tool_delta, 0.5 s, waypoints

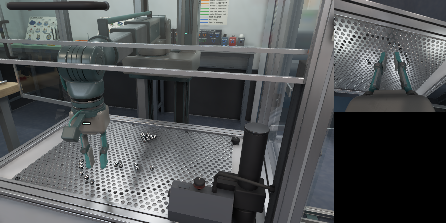R -167 324 466, 0 100 0, -100 0 3, 19. Camera 382, 0 39 92, 100 0 0

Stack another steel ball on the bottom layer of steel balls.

R524514507499500511500
